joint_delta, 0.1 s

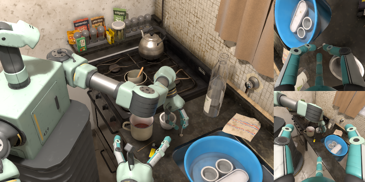R joints 61 38 -25 105 -91 95 -130, 461 -90 379, -6 94 -33, 95 -5 -31, 142, tips 0 -82 147, 71 41 147, -71 41 147. L joints 89 -18 111 109 -22 -109 -34, 521 323 62, 43 -28 -86, -83 -50 -25, 22, tips 0 20 146, 16 -9 145, -16 -9 145. Torso joints 454. Camera 591 -574 1072, -22 71 -67, 96 29 0

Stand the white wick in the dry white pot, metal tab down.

L487496504488511514498505t500502501i503498501m497498501
